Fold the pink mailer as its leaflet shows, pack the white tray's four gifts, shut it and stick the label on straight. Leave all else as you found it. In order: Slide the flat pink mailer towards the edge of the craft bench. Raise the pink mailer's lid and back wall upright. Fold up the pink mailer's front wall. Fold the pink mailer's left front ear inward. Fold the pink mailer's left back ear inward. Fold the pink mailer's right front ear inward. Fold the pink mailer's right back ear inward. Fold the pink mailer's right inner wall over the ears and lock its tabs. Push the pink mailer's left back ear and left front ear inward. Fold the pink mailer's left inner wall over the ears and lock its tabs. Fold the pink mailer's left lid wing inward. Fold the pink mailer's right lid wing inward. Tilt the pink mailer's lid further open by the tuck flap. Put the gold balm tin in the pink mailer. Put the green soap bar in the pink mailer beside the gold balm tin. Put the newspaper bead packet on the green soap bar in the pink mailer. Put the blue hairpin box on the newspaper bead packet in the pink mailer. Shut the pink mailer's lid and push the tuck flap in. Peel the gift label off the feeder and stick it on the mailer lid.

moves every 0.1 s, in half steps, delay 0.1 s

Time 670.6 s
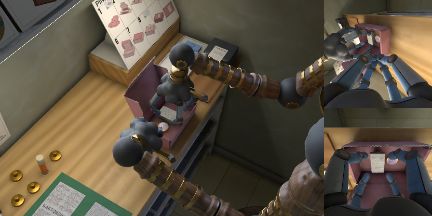C550 R518778483493600504403494475085t500448679i552500679m500553679r447500679e620742473 L497762442519567572532565431000t500507679i509498681m500489679r490498680e572748349

hold
hold
hold
hold
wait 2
R504500501
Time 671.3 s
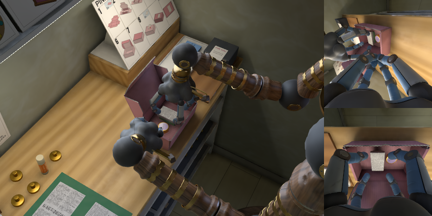C550 R518777482492599505404493474085t500448679i552500679m500553679r447500679e621742472 L497762442519567572532565431000t500507679i509498681m500489679r490498680e572748349

hold
hold
hold
R517472497506500509500
R535446501510500519500t500502500i497500500m500498500r503500500
R547450518509500516500t500505500i495500500m500495500r505500500
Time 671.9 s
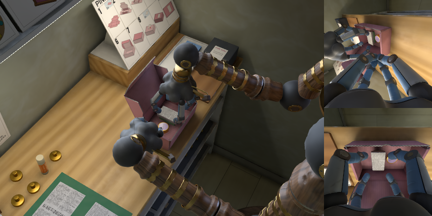C550 R520774483489599507404491474085t500448679i552500679m500553679r447500679e623743470 L497762442519567572533565431000t500507679i509498681m500489679r490498680e572748349

R551470537507500508500i495500500r505500500
R548486551503500503500t500505500i495500500m500495500r505500500
R544494561t500501500i498500500m500499500r502500500
R545498567498500498500t500504499i494500498m500494498r506500498
R546500571499500496500t500501500i499500500m500498500r502500500
